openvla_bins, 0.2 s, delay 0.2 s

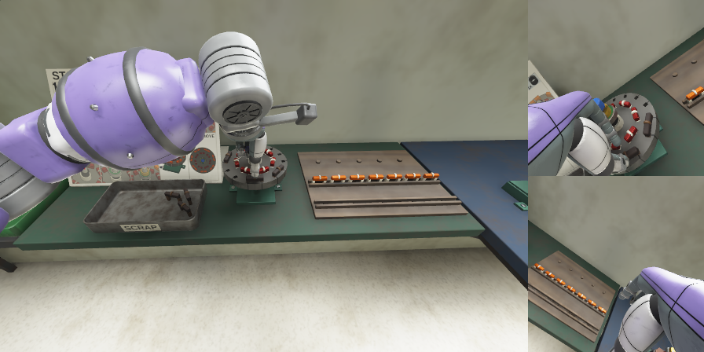R 419 -84 202, 0 75 66, -4 -66 75, 72, tips 15 -12 123, 15 106 124, 6 43 74, -10 40 66. L -19 -19 421, 0 76 65, 4 65 -76, 6, tips 15 -32 125, 16 -61 126, 7 -44 75, -10 -40 66. Base. Head -3 41. Camera 385, 0 -75 -66

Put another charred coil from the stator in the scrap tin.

128 128 128 128 128 128 190 128 128 128 128 128 128 128 128 128 128 128 128 127 133 132 128 128 128 0 128 122 128 129 132 128 128 128 128 128 128 128 128 128 128 128 128
